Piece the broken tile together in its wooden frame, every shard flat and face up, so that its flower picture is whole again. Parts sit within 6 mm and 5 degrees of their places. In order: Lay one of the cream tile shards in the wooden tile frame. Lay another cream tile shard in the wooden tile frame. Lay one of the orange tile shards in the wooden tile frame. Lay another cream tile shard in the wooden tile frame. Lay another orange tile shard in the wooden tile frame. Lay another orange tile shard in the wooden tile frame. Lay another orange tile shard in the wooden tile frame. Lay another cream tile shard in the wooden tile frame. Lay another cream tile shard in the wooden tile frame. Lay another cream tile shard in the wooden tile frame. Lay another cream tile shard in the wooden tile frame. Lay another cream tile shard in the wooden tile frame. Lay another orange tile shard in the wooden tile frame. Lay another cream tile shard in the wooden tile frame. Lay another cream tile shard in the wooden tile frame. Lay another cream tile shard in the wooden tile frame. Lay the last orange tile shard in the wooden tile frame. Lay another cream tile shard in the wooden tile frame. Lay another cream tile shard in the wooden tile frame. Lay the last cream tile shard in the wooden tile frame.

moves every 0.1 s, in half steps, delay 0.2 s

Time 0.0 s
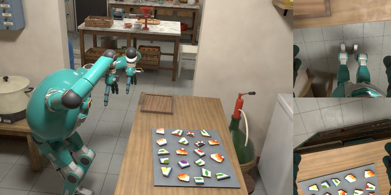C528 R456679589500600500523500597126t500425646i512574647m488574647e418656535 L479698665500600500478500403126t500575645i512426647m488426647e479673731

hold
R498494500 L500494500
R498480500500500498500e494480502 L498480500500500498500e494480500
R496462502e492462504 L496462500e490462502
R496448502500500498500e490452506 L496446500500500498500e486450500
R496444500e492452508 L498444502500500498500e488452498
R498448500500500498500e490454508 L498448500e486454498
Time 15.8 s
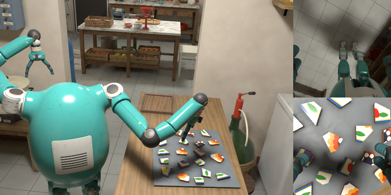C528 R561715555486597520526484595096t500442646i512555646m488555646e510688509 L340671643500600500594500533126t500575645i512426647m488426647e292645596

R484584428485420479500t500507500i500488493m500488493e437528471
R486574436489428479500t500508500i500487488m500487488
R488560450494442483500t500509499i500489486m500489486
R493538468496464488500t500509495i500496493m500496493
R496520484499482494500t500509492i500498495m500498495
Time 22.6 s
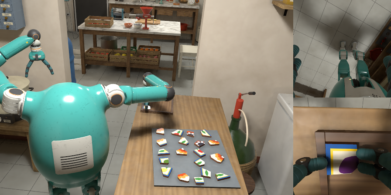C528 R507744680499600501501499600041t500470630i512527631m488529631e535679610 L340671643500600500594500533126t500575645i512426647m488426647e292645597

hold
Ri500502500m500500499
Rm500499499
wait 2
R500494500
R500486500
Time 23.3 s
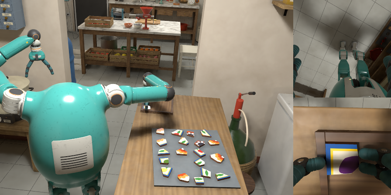C528 R507744680499600501501499600046t500468630i512531631m488531631e535679610 L340671643500600500594500533126t500575645i512426647m488426647e292645597

R504476496
R511470490500502500500
R527468478500510500500
R545470464500518500500e520478454
R562478449500522500500e525502434
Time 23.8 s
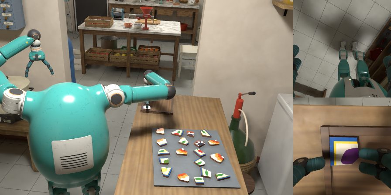C528 R510738678500600501505499600046t500468630i512531631m488531631e537674607 L340671643500600500594500533126t500575645i512426647m488426647e292645597

R578482437500528500500
R590486426498532501500
R601484421500536500500
R607490413499538498500
R606494412497538499500
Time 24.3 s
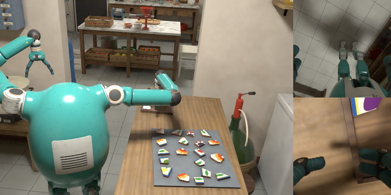C528 R532732660499600502532499595046t500468630i512531631m488531631e542678585 L340671643500600500594500533126t500575645i512426647m488426647e292645596

R604496413497538499500
R605498414499540498500
R607498413499538498500
R605498414497538499500
R605500414497538499500
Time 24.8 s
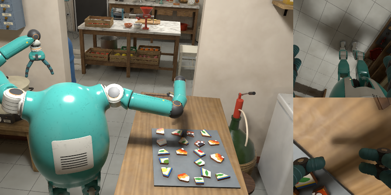C528 R561731636500600501564499577046t500468630i512531631m488531631e542682563 L340671643500600500594500533126t500575645i512426647m488426647e292645596

R603504415500538500500e496490466
R599508417499536498500
R597512421499534498500
R582516435499530498500
R562520449499524498500
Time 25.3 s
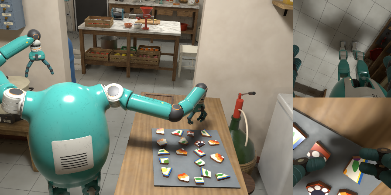C528 R589732613499600501586500550046t500468630i512531631m488531631e541680555 L340671643500600500594500533126t500575645i512426647m488426647e292645596

R540526469499514498500
R521532485499506498500
R509524496499502498500
hold
hold
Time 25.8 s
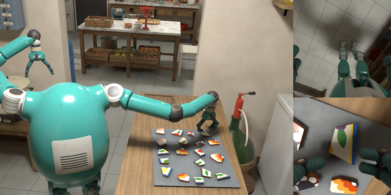C528 R599739605500600500592500539046t500468630i512531631m488531631e541682557 L340671643500600500594500533126t500575645i512426647m488426647e292645596

hold
hold
R501518502
R501534502
R501532502500502500500
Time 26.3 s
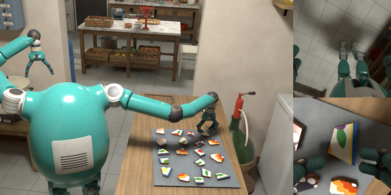C528 R599740605500600500592500539046t500468630i512531631m488531631e541683557 L340671643500600500594500533126t500575645i512426647m488426647e292645596

R500520500t500503500i500496500m500496500
R500510500t500504500i500495500m500495500
Rt500499500i500495500m500495500
Rt500502500i500499500m500499500
Rt500505498i500497498m500498499
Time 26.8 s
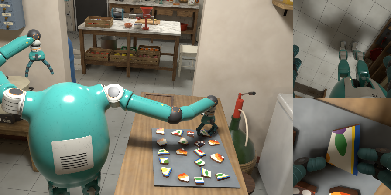C528 R599745605500600500592500538043t500468630i512528631m488528631e541685558 L340671643500600500594500533126t500575645i512426647m488426647e292645596

Ri500498499
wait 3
R502502499
R502498499
R502494499
R500488500
R496478502500498500500t500505499i500496499m500497499
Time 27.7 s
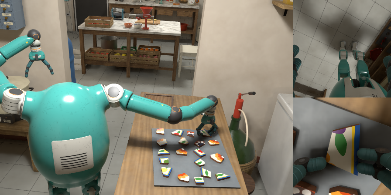C528 R599745605500600500592500538042t500470629i512529631m488528630e541685558 L340671643500600500594500533126t500575645i512426647m488426647e292645596

R492470506500494500500
R481470521498484501500t500506499i500495499m500495499
R469472536498472501500
R453476553500458500500t500507498i500494498m500494498
R438480564501448502500
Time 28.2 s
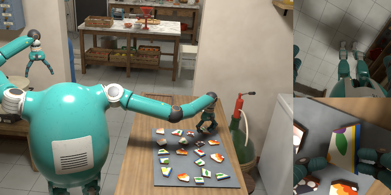C528 R596738608500600500589500546042t500470630i512529631m488529631e541682558 L340671643500600500594500533126t500575645i512426647m488426647e292645596

R427484574501438502500t500508496i500493497m500493497
R420488582500432500500
R415488589500428500500e506488535
R410488594501424502500e507484546
R409490595501420502500
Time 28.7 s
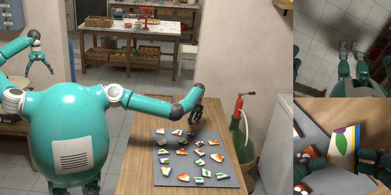C528 R578734627501600500551500586041t500470630i512529631m488528631e542680563 L340671643500600500594500533126t500575645i512426647m488426647e292645596

R409494595501420502500
R409496596501422502500
R409496596501422502500
R408498597501420502500
R411500596500422500500
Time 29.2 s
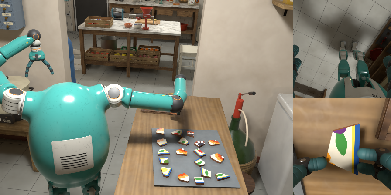C528 R552732654500600500477500597041t500470630i512529631m488528631e543676582 L340671643500600500594500533126t500575645i512426647m488426647e292645596

R418502588501430502500
R427504577501438502500
R433506571503442501500
R437506567503444501500
R439508566501446502500
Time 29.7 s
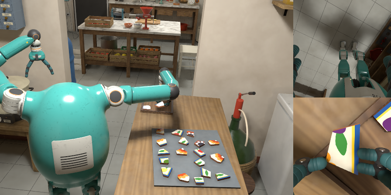C528 R532733675500600499425501566041t500470630i512529631m488528631e539671602 L340671643500600500594500533126t500575645i512426647m488426647e292645597

R435512568501446502500
R434516569503446501500
R444520559502454499500
R464526536500470500500
R485526514500486500500
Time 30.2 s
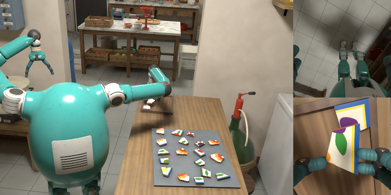C528 R514736694500600500402500519041t500470630i512529631m488528631e529679621 L340671643500600500594500533126t500575645i512426647m488426647e292645597

R496514504
hold
hold
hold
R499500498
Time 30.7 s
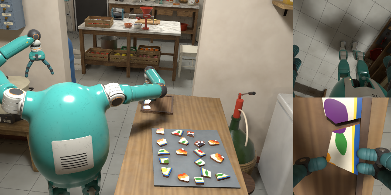C528 R509740699500600500400500505041t500470630i512529631m488528631e525683626 L340671643500600500594500533126t500575645i512426647m488426647e292645596

R499500494503504501500
R498500492503506501500
R500504496
R499508498
R501508497
R500504496
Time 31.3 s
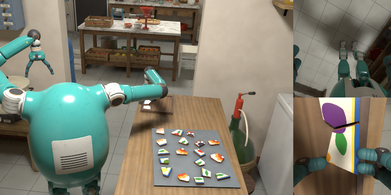C528 R509741698500600501400500508041t500470630i512529631m488528631e526683624 L340671643500600500594500533126t500575645i512426647m488426647e292645596

R501504497
R499508498
R497510499
R496508502t500505498i500496499m500496499
R498504501t500501500i500499500m500499500
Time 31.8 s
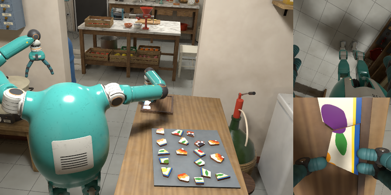C528 R509743697500600501400499508041t500470630i512529631m488528631e526684624 L340671643500600500594500533126t500575645i512426647m488426647e292645596

Rt500498500i500501500m500501500
Rt500497500i500503500m500503500
hold
hold
hold
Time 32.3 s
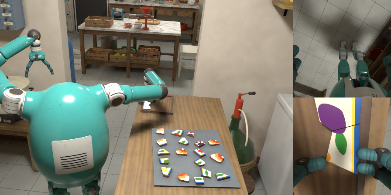C528 R509744697500600501400499508045t500468630i512530631m488530631e526684624 L340671643500600500594500533126t500575645i512426647m488426647e292645596

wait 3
R500494500
R500488500
R503480496500502500500
R507474487500506500500
R519472471500514500500
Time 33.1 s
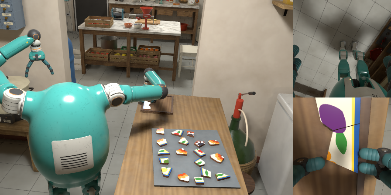C528 R509742697500600501400500508047t500467630i512531631m488531631e526684624 L340671643500600500594500533126t500575645i512426647m488426647e292645596

R530476454500522500500
R539482440500528500500
R545486433498532501500
R545486429498534501500i500501500m500501500e533480432
R548488425500536500500e531508424
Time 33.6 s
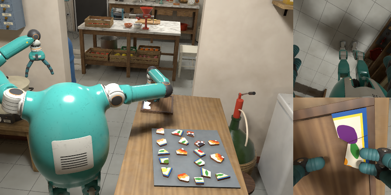C528 R515736688500600501403500524047t500467630i512531631m488531631e533675614 L340671643500600500594500533126t500575645i512426647m488426647e292645596

R554492420498540501500e525516416
R560488414500544500500t500499501i500501501m500502501e524520405
R568490399498550501500
R574492389497554499500t500498502i500502503m500502503
R575488387499554498500
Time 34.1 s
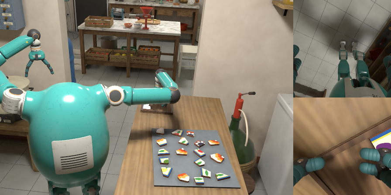C528 R529732666500600502418499557048t500467630i512532631m488532631e541675592 L340670643500600501594500533126t500575645i512426647m488426647e292645596

R576492384497554499500t500498503i500503504m500502504
R579496385498556501500
R576498388500556500500t500497504i500502503m500502503
R576500388497556499500i500501502m500502502
R574500387497554499500t500498503i500502503m500502503
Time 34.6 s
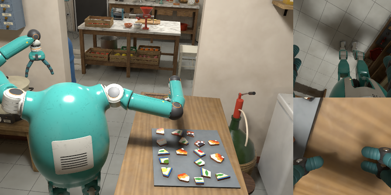C528 R552730632500600501462499592055t500464634i512536636m488536635e541684556 L340671643500600500594500533126t500575645i512426647m488426647e292645596

R573500386498554501500t500499501
R573500386500554500500t500498502m500501502
R574500387499554498500t500499501
R575500387499556498500
R574502389500556500500
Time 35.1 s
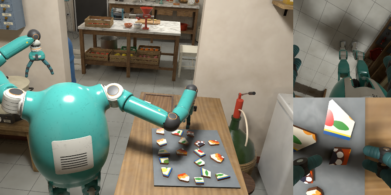C528 R572730601500600501513499599060t500461638i512538639m488538639e534684536 L340671643500600500594500533126t500575645i512426647m488426647e292645596

R574504389498554501500
R574506387497554499500
R572508388499554498500
R568510395499552498500
R558514411499544498500
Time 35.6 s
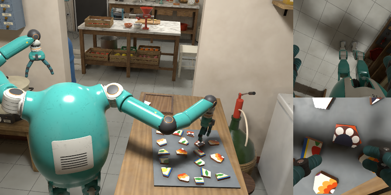C528 R591731573499600500557500582060t500461638i512538639m488539639e531682530 L340671643500600500594500533126t500575645i512426647m488426647e292645596

R547518432499534498500
R534522456499522498500
R520526477499512498500
R508522489
R504512498
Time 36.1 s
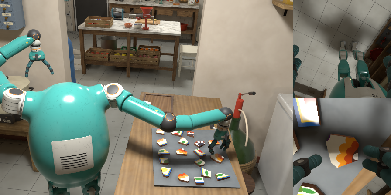C528 R606736550500600501584500554060t500461638i512538639m488539639e533681534 L340671643500600500594500533126t500575645i512426647m488426647e292645596

hold
hold
hold
R500516500
R500532500498500501500
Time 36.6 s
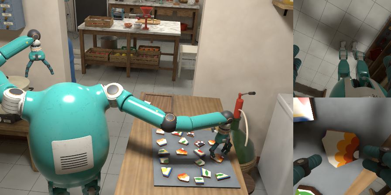C528 R606738550500600500584500554060t500461638i512538639m488539639e533682534 L340671643500600500594500533126t500575645i512426647m488426647e292645596

R502532499
R502522499t500502498i500496494m500496494
R500514500t500505493i500489492m500489492
R500508500t500505493i500495493m500495493
R500504500t500504498i500500501m500500501
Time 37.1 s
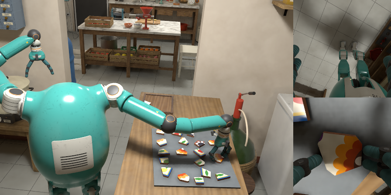C528 R607744550500600500584500553059t500461638i512538638m488538638e533684535 L340671643500600500594500533126t500575645i512426647m488426647e292645596

Rt500506502i500499502m500500502
R500498500t500509502i500495502m500495502
R500496500t500510501i500492500m500492500
R502492499t500510498i500491497m500491497
R500486500t500510496
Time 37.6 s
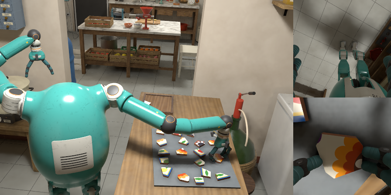C528 R607745549500600500584500554055t500463636i512535635m488535635e533685536 L340671643500600500594500533126t500575645i512426647m488426647e292645596

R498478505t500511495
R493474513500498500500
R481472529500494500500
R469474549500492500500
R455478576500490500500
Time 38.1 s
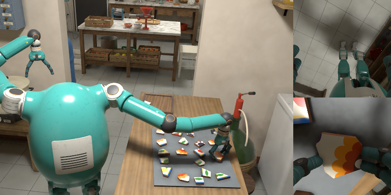C528 R606740552500600500584500555054t500463636i512534634m488534634e533683533 L340671643500600500594500533126t500575645i512426647m488426647e292645596

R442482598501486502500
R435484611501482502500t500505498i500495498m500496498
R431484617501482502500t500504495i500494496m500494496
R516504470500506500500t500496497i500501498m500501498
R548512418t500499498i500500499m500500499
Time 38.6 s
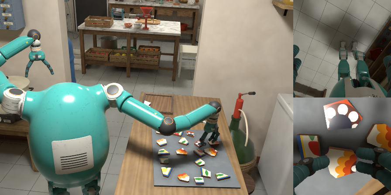C528 R591734576501600499576500565036t500474632i512526632m488526632e531686533 L340671643500600500594500533126t500575645i512426647m488426647e292645596

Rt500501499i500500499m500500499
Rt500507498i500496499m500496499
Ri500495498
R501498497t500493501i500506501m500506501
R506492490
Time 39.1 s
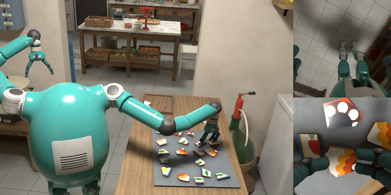C528 R595735569500600499579500562030t500477628i512524629m488524629e531685531 L340671643500600500594500533126t500575645i512426647m488426647e292645596

R513488480500504500500t500491502
R522498469500506500500t500492505i500508507m500508507
R528512462501508502500t500491509
R523524471i500505506m500505506
R514524484500504500500i500505504m500504504
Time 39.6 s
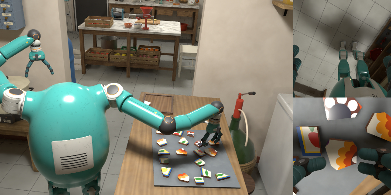C528 R599734564500600499581500559049t500467632i512532633m488533633e532683532 L340671643500600500594500533126t500575645i512426647m488426647e292645596

R505514493499502498500t500497502
Rt500499500i500502502
hold
Rt500501499
R500506500
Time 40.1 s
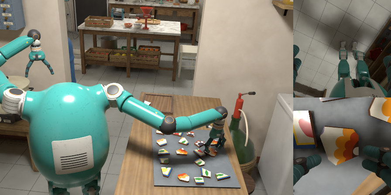C528 R601738561500600500582500557062t500460639i512539639m488538639e532684533 L340671643500600500594500533126t500575645i512426647m488426647e292645596

R500520500
R499532498
R499530498
R500520500t500503497i500494492m500494492
R500512500t500510493i500494496m500494496
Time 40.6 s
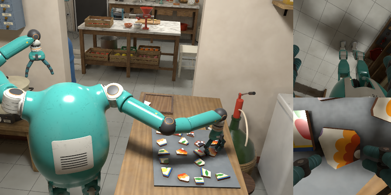C528 R601742560500600500582500557060t500461638i512538639m488538639e532686533 L340671643500600500594500533126t500575645i512426647m488426647e292645596

R500508500t500505498i500498500m500498500
Rt500507500i500498503m500498503
Rt500508500i500493501m500493501
R500498500m500492499
R500496500t500508498i500492498m500492498
